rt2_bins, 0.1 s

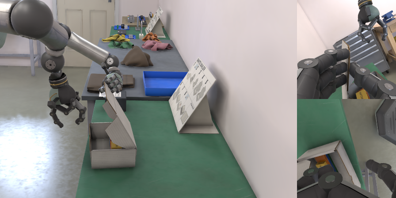R 396 -157 202, 21 8 -97, -96 21 -19, 48, tips 0 -28 137, 23 -39 43, 0 38 147, -23 -40 40. L 523 113 247, -10 -98 14, -84 0 -55, 0, tips 0 10 145, 23 -5 146, 0 -5 146, -23 -4 146. Base. Camera 567 -1406 758, 8 93 -35, 100 -7 4

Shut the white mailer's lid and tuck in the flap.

0 128 128 128 128 128 128 154 128 127 128 128 120 131 128 130 128 128 120 130 128 128 128 128 128 128 255 128 128 128 128 128 128 128 128 128 128 128 128 128 128 128
